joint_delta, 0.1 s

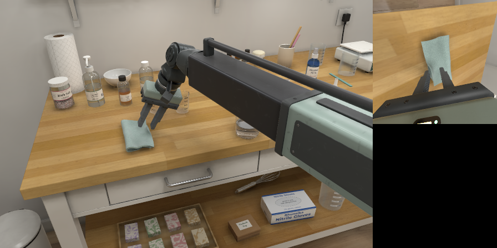R joints -14 274 21 -69 12, 891 294 940, 27 41 -87, -3 91 41, 31. Torso joints 663. Camera 92 374 1407, 83 -22 -51, -27 -96 -4

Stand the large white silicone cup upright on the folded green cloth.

R514495514497485539
